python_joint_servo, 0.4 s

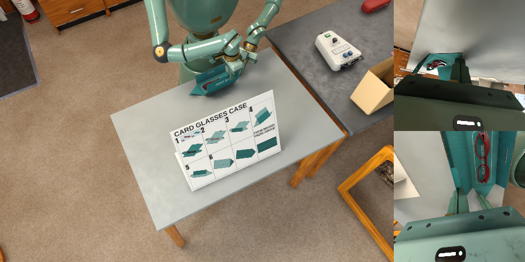R joints 54 21 -62 103 95 -130 22, 447 -80 110, 8 0 -100, -100 -1 -8, 1. L joints 19 26 -53 109 45 -61 11, 386 2 17, 34 -59 -73, 87 50 0, 0. Torso joints 324. Base. Camera 1178 -553 1201, -45 17 -88, 45 89 -6
right.servo_j([0.950, 0.365, -1.079, 1.790, 1.659, -2.277, 0.383])
right.gripper.move(0.001)
left.servo_j([0.331, 0.448, -0.924, 1.906, 0.778, -1.061, 0.187])
left.gripper.move(0.000)
torso.move(0.324)
base.move(0.000, 0.000, 0.000)

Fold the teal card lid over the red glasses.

right.servo_j([0.840, 0.405, -1.098, 1.966, 1.319, -2.197, 0.369])
right.gripper.move(0.003)
left.servo_j([0.331, 0.443, -0.928, 1.890, 0.777, -1.064, 0.186])
torso.move(0.323)
